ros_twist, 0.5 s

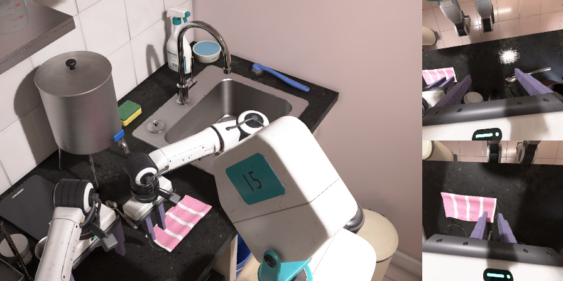R 479 -92 885, 0 -7 -100, 10 99 -7, 30. L 440 139 1027, 0 0 -100, 0 100 0, 128. Camera -92 471 1971, 41 -60 -69, -83 -55 -1

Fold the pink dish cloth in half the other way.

right_twist: {linear: {x: 0.001, y: 0.005, z: -0.003}, angular: {x: 0.00, y: 0.00, z: 0.08}}
right_gripper: {position: 0.030}
left_twist: {linear: {x: 0.000, y: 0.000, z: 0.000}, angular: {x: 0.00, y: 0.00, z: 0.00}}
left_gripper: {position: 0.128}
